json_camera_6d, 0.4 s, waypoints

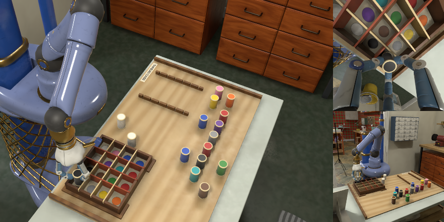R -288 203 1261, 6 72 69, -17 69 -70, 27, tips 0 -20 145, 19 11 145, -19 11 146. Base. Camera 1172, 6 -66 -75
{"arm": {"position": [-0.288, 0.203, 1.261], "rotation": [0.984, 0.072, -0.166, -0.169, 0.692, -0.702], "gripper": 0.027, "thumb": [0.000, -0.020, 0.145], "index": [0.019, 0.011, 0.145], "middle": [-0.019, 0.011, 0.146]}, "base": [0.000, 0.000, 0.000]}

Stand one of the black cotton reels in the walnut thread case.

{"arm": {"position": [-0.288, 0.209, 1.269], "rotation": [0.983, 0.071, -0.167, -0.169, 0.691, -0.703], "gripper": 0.032, "thumb": [0.000, -0.023, 0.145], "index": [0.022, 0.012, 0.146], "middle": [-0.021, 0.012, 0.146]}, "base": [0.000, -0.001, 0.000]}
